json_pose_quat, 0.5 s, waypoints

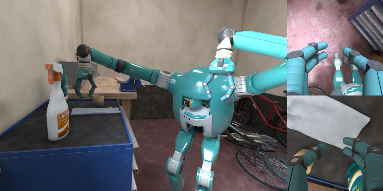R 528 -510 94, -2 0 -100, 96 -29 -2, 31, tips 0 -25 145, 12 23 147, -12 23 147. L 441 143 170, 21 -1 -98, -4 -100 0, 30, tips 0 24 145, 12 -23 147, -12 -23 147. Camera 1120 220 289, -84 -50 -20, -52 85 5
{"right": {"position": [0.528, -0.510, 0.094], "rotation": [0.007, -0.804, -0.594, 0.006], "gripper": 0.031, "thumb": [0.000, -0.025, 0.145], "index": [0.012, 0.023, 0.147], "middle": [-0.012, 0.023, 0.147]}, "left": {"position": [0.441, 0.143, 0.170], "rotation": [0.001, 0.994, -0.020, 0.106], "gripper": 0.030, "thumb": [0.000, 0.024, 0.145], "index": [0.012, -0.023, 0.147], "middle": [-0.012, -0.023, 0.147]}}

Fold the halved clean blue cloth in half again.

{"right": {"position": [0.566, -0.526, 0.084], "rotation": [0.002, -0.896, -0.443, 0.000], "index": [0.012, 0.022, 0.146], "middle": [-0.012, 0.024, 0.146]}, "left": {"position": [0.442, 0.143, 0.170], "rotation": [0.003, 0.994, -0.024, 0.110], "thumb": [0.000, 0.024, 0.146]}}
